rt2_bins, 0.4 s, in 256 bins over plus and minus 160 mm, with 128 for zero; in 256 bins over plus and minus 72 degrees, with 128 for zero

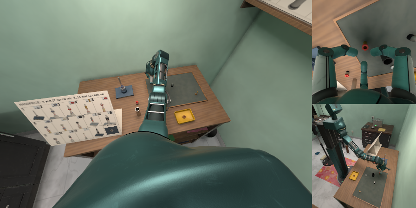R 636 -209 898, 0 0 -100, -86 -51 0, 34, tips 0 -25 136, 22 13 136, -22 13 136. Base. Camera 98 -25 1493, 48 -19 -86, -36 -93 0

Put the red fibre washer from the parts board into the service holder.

0 127 126 118 128 128 128 195 128 128 128 128 128 128 128 128 128 128 128 128
